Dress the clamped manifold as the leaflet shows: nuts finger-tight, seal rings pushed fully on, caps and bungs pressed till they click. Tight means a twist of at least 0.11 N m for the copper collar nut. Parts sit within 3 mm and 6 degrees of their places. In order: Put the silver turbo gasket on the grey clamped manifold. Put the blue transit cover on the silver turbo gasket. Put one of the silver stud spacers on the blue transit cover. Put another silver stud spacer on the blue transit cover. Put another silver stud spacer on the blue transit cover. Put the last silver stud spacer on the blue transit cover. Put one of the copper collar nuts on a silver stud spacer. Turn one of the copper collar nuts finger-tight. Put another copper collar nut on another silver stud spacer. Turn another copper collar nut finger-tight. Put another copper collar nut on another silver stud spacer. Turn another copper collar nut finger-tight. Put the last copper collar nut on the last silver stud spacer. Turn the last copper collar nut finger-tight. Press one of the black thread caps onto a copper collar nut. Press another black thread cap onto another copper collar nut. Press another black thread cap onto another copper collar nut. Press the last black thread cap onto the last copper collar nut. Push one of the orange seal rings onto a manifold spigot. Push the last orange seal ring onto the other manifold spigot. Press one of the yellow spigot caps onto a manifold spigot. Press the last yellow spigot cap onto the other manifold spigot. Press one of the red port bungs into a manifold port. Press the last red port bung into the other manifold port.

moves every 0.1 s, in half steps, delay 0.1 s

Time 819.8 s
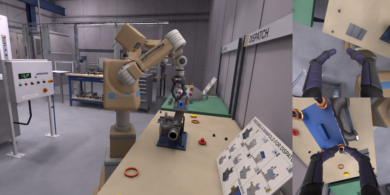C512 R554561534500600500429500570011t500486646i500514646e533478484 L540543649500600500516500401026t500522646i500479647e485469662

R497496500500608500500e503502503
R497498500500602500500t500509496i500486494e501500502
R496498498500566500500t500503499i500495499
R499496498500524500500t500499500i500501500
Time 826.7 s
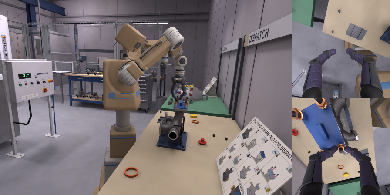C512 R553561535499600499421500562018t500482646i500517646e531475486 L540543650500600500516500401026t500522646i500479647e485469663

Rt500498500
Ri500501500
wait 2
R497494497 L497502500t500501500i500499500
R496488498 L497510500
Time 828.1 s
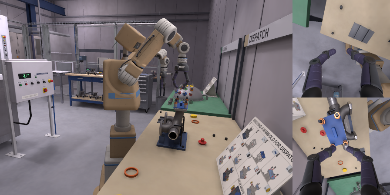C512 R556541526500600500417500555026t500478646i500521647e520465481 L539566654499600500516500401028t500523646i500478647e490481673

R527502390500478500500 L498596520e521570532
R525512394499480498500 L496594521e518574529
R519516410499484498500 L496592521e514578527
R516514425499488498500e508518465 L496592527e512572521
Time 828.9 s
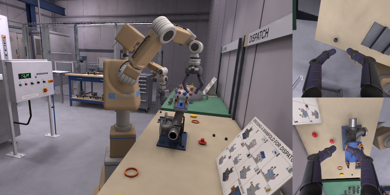C512 R565543492500600501407500536026t500478646i500521647e517468462 L539607664499600500516500401028t500523646i500478647e496511684

R497498500 L497522518
L498512510
L497504503
L499498498
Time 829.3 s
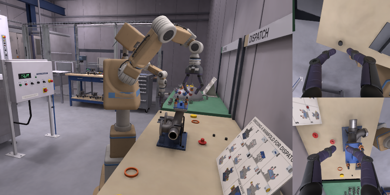C512 R565543492500600500407500536026t500478646i500521647e517468462 L539613668499600500516500401028t500523646i500478647e496516685

hold
hold
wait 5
L499504498
L499514498
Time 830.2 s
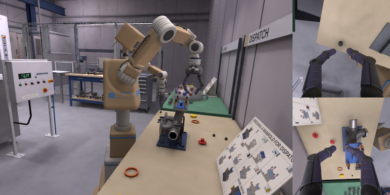C512 R565543492500600500407500536026t500478646i500521647e517468462 L539613668500600500516500401028t500523646i500478647e495516685

L497530500
L498540501
L498542501
L498536501t500495500i500505500
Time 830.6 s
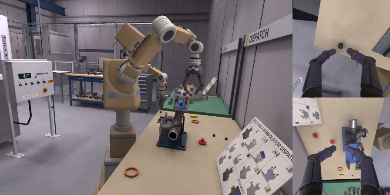C512 R565543492500600500407500536026t500478646i500521647e517468462 L539620669500600500516500401028t500523646i500478647e497520685

L497524500500500497500
L497512500t500495500i500505500
L497504500t500495500i500506500
Lt500495500i500505500
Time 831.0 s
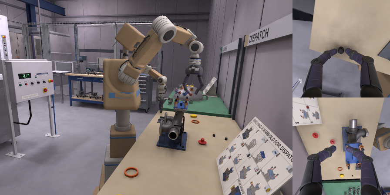C512 R565543492500600500407500536026t500478646i500521647e517468462 L539626669500600500516500401019t500518646i500482647e498523684

Lt500495500i500506500
Lt500498499i500504498
Lt500495498i500510496
Lt500491496i500515493
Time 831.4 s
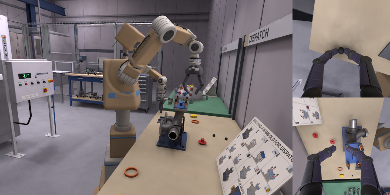C512 R565543492500600500407500536026t500478646i500521647e517468462 L539626669501600500516500401014t500515647i500485648e498523684

L499496498t500490496
L499492498t500489495i500514494
L497486497t500489496
L497476497
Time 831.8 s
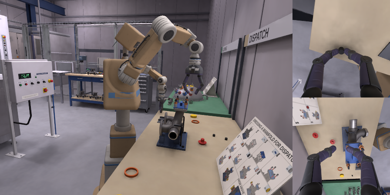C512 R565543492500600500407500536026t500478646i500521647e517468462 L539626669501600500516500401011t500515646i500487646e498523684

L497462497t500490496
L500438490
L498418481
L497402468
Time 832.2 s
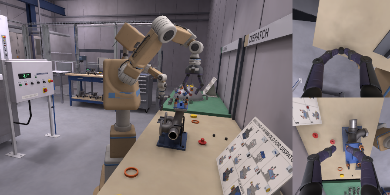C512 R565543492500600500407500536026t500478646i500521647e517468462 L539618668501600500516500401011t500514646i500487646e496519685

L498398460500498500500
L497398456e506444482
L498396453e508428472
L498396453500498503500e508420465
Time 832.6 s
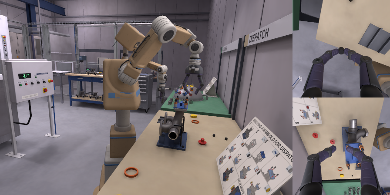C512 R565543492500600500407500536026t500478646i500521647e517468462 L539597660502600500517500401011t500514646i500487646e494508685

L499394452e504418461
L498398453e500420456
L498400453500498503500e499426454
L498398450e494426448
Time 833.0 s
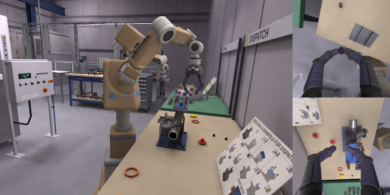C512 R565543491500600500407500536026t500478646i500521647e517468462 L539575651502600500518500402011t500514646i500487646e494491678

L496398451e489424442
L498398453e485428437
L498400453498498501500e488438438
L498416460e487450440
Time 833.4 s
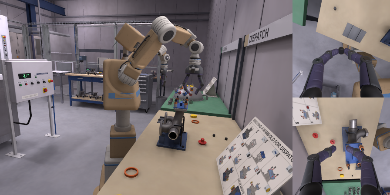C512 R565543491500600500407500536026t500478646i500521647e517468462 L539553640501600500519500402011t500514646i500487646e490474666

L499430467e488458445
L498452478
L497470487
hold
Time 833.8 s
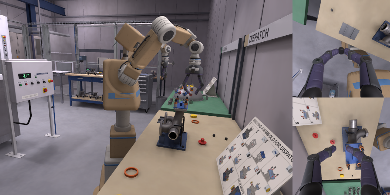C512 R565543491500600500407500536026t500478646i500521647e517468462 L539539633501600500519500402011t500514646i500487646e487466656

L497496500
hold
L497498500
B500500499
B500498492
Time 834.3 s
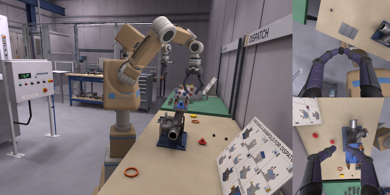C512 R565543491500600500407500536026t500478646i500521647e517468462 L539537632500600500519500402011t500514646i500487646e487465655

B499496479
B498493465
B498490452
B497488440
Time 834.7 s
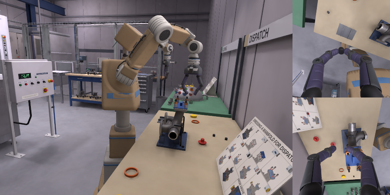C512 R561543484500600500409500541026t500478646i500521647e511468457 L544537627500600499514499401011t500514646i500487646e492465651

B496487434
B496486430
B496485427
B497486432
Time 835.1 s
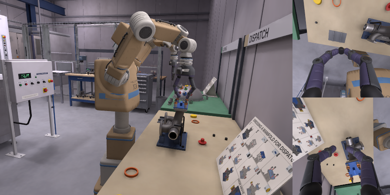C512 R544543459500600500419500558026t500478646i500521647e490468443 L555537602500600500494500400011t500514646i500487646e510465637

B497487437
B497489446
B498492458
B499495473
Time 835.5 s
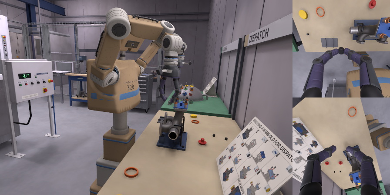C512 R524543439500600500431500572026t500478646i500521647e468468434 L561537578500600500476500403011t500514646i500487646e523465621

B500497487
B500498490
B501496481
B502493467
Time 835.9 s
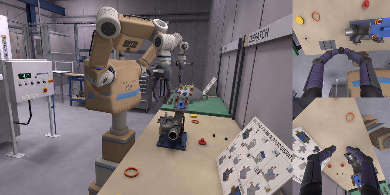C512 R517543435500600500436500576026t500478646i500521647e461468432 L563537571500600500470500405011t500514646i500487646e527465615

B503491453
B503488441
B503487435
B503486428
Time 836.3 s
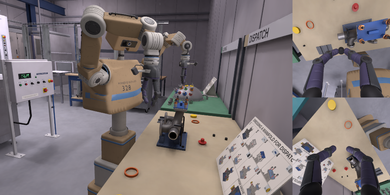C512 R502543423500600500446500584026t500478646i500521647e446468428 L565537552500600500457500410011t500514646i500487646e536465601

B503486429
B504486431
B504487438
B503488445
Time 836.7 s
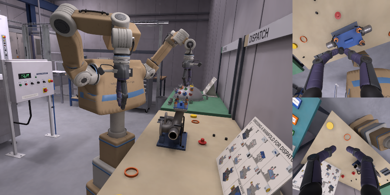C512 R475543410500600500465500594026t500478646i500521647e421468427 L564537522500600500439500421011t500514646i500487646e546465577

B502492459
B501494471
Lt500489495i500513495 B500497488
hold
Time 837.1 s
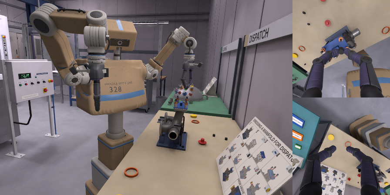C512 R457543404500600500478500598026t500478646i500521647e406468428 L560537504500600500429500429011t500514646i500487646e549465561

hold
hold
hold
hold
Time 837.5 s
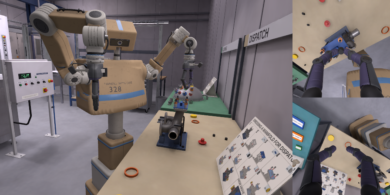C512 R456543405500600500478500598026t500478646i500521647e405468428 L560537504500600500429500430011t500514645i500486647e549465560

hold
hold
L501512504
L502524506
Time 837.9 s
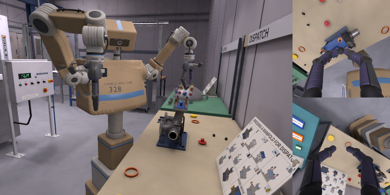C512 R456543404500600500478500598026t500478646i500521647e405468428 L560537504500600500429500430011t500514645i500486647e549465560

L504530505
L504530505
L501518504
L498504504
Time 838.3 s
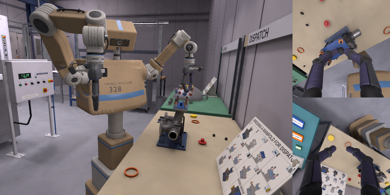C512 R456543404500600500478500598026t500478646i500521647e405468428 L561544504500600500429500430011t500514645i500486647e553468560

hold
hold
L498506501
L498514501
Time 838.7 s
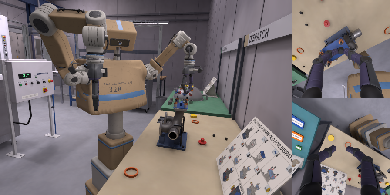C512 R456543404500600500478500598026t500478646i500521647e405468428 L561544505500600500429500430011t500514645i500486647e554468561

L498524501
L500530500
L498526501
L497522503
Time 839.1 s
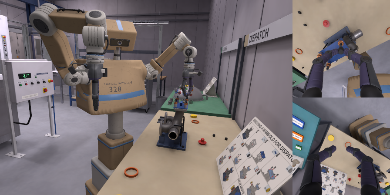C512 R456543404500600500478500598026t500478646i500521647e405468428 L561550504500600500429500429011t500514645i500486647e556471560

L497518503
L500516503
L500514503
L498512501
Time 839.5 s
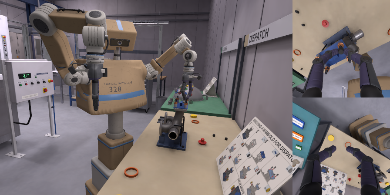C512 R456543404500600500478500598026t500478646i500521647e405468428 L561554504500600500429500430011t500514645i500486647e558473559

L497510503
L497510503
L498508501
L498508501
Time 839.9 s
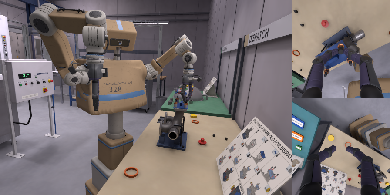C512 R457543404500600500478500598026t500478646i500521647e405468428 L561557504500600500429500429011t500513645i500486647e559474559

L500510503t500492497i500515495
L498510504
L498510504
hold
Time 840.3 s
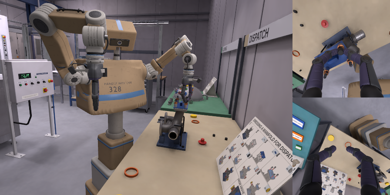C512 R456543404500600500478500598026t500478646i500521647e405468428 L561558504500600499429500429011t500512645i500485646e560475559

hold
hold
L497500503
L495496504t500494498i500512496
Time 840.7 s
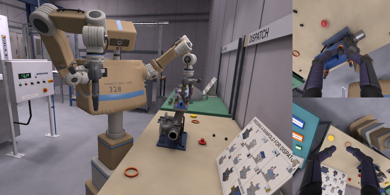C512 R456543404500600500478500598026t500478646i500521647e405468428 L561559504500600499429500429011t500512645i500485646e560475559

Lt500498500i500504499
Lt500501500i500499500
Lt500503500i500497500
Lt500505500i500496500
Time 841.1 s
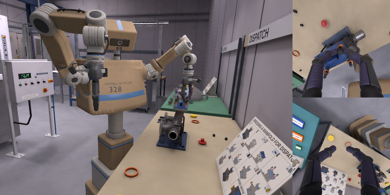C512 R457543404500600500478500598026t500478646i500521647e405468428 L560558504500600499429500429013t500513645i500484647e560475559

hold
L500496503
Lt500502500
Lt500502501
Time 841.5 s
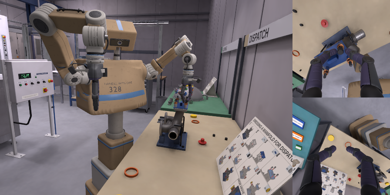C512 R456543404500600500478500598026t500478646i500521647e405468428 L560558504500600500429500430021t500518645i500480647e560475559

Lt500502501
hold
Lt500501500
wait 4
L498500504
hold
hold
hold
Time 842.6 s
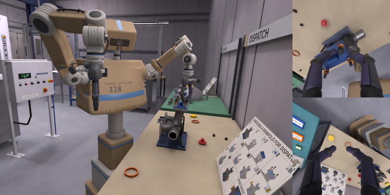C512 R456543404500600500478500598026t500478646i500521647e405468428 L560558505500600500429500430024t500521646i500480647e560475559

L498494504
L497492505
L497484505
L498474504t500502500i500498500
L503458503
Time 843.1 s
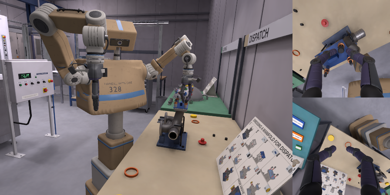C512 R456543404500600500478500598026t500478646i500521647e405468428 L560557505500600500429500429024t500521646i500480647e560474560

L513450503499498498500
L547460503499496496500
L582480508498496494500
L595506512496496493500e510510500
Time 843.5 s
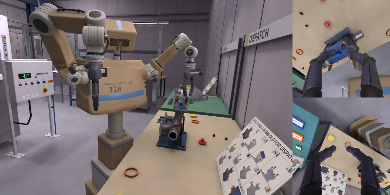C512 R456543404500600500478500598026t500478646i500521647e405468428 L565548505501600499430500428028t500523646i500478647e557471561

L598530515495494491500e520520502
L594546516494494489500e535536505
L590554519493494488500e543548511
L585560521493492488500e544556516
